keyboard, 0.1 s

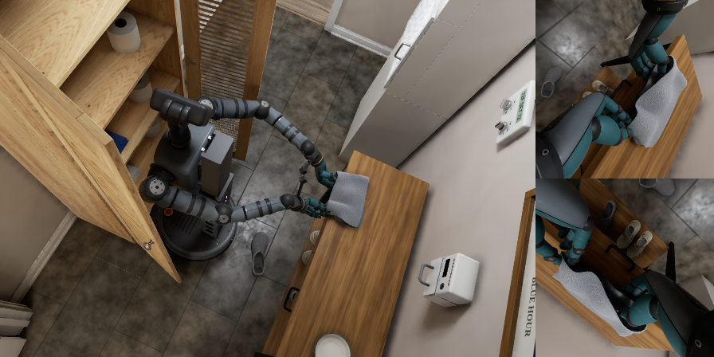R 523 1573 635, 90 3 -44, -10 99 -13, 4, tips 16 42 122, 21 62 125, 4 59 125, -12 57 122, -27 58 109. L 460 1564 515, 94 18 -29, -1 -84 -55, 2, tips 15 -35 126, 22 -53 126, 4 -52 127, -13 -48 123, -28 -49 109. Camera 2402, 12 92 38, 99 -13 0

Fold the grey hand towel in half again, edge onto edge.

R> a1 f2 w1 x4 thumb 0 -3 1 index 0 1 1 middle 0 1 0 ring 0 1 0 L> x2
